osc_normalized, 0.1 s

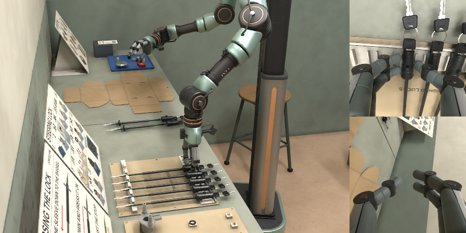R 508 -40 198, 47 86 -21, -1 25 97, 17, tips 0 -18 146, 12 16 147, -12 16 147. L 214 632 32, 0 0 -100, -31 95 0, 20, tips 0 19 145, 12 -18 146, -12 -18 146. Base. Camera 174 1969 804, 7 -91 -41, -100 -8 1

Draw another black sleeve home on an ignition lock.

[0.000, 0.000, 0.000, 0.000, 0.000, 0.000, 0.73, 0.000, 0.000, 0.000, 0.000, 0.000, 0.000, 0.000, 0.000, 0.000, 0.000, 0.000, 0.000, 0.000, 0.000, 0.000, 0.67, 0.000, 0.008, 0.001, 0.000, 0.000, 0.000, 0.000, 0.000, 0.000, 0.000, 0.000, 0.000]
